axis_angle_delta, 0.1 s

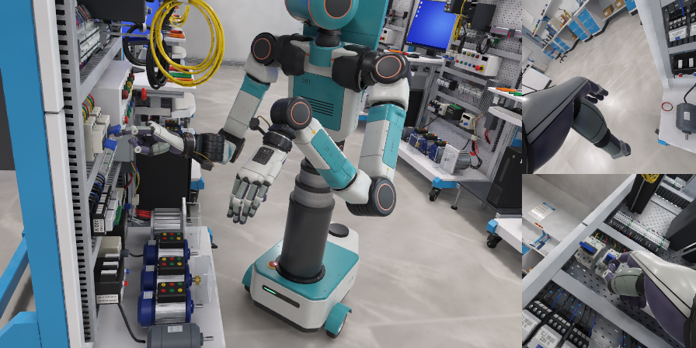R 624 -224 616, 79 -42 -44, 39 -21 90, 0, tips 33 78 94, 29 109 116, 5 29 74, -8 26 69, -19 28 64. L 563 92 576, 0 0 -100, -100 0 0, 93, tips 15 10 122, 21 -103 119, 4 -105 123, -13 -106 119, -28 -102 98. Camera 1235 520 1014, -78 -47 -41, -56 82 11

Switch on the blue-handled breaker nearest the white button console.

right position: 0.0 0.0 0.2; thumb: 0.0 0.0 0.0; index: 0.0 0.2 0.0; middle: 0.0 0.0 0.0; ring: 0.0 0.0 0.0; little: 0.1 0.0 0.0
